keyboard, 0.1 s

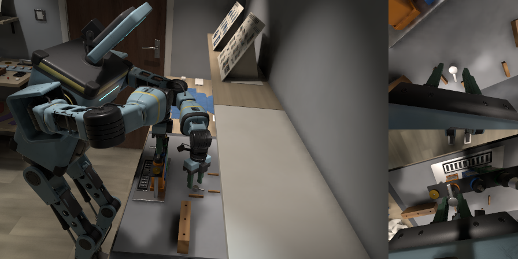R -80 621 1001, 0 100 0, 2 0 100, 23. L 69 785 1017, -2 100 -1, 72 2 69, 46. Base. Camera 831, 4 47 88, 100 -8 0

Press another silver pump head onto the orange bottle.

R> f2 x23 L> d1 f2
